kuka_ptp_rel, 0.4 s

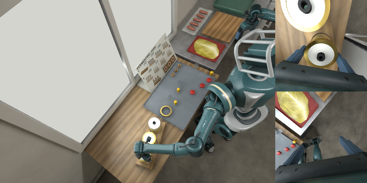R joints 100 73 -81 115 -79 105 -127, 379 -336 285, 0 0 -100, -17 -99 0, 110. L joints 81 123 -98 71 -80 77 -130, 58 745 139, 0 0 -100, -97 -23 0, 92. Torso joints 394. Base. Camera -214 710 1400, 49 -11 -87, -49 -86 -16

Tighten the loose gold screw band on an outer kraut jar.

R: PTP_REL {A1 -0.10, A2 0.32, A3 -0.03, A4 -0.07, A5 -0.05, A6 -0.14, A7 -0.39}
L: PTP_REL {A1 -0.70, A2 0.60, A3 1.33, A4 1.07, A5 -0.20, A6 0.42, A7 0.71}
L: GRIP(107.1)
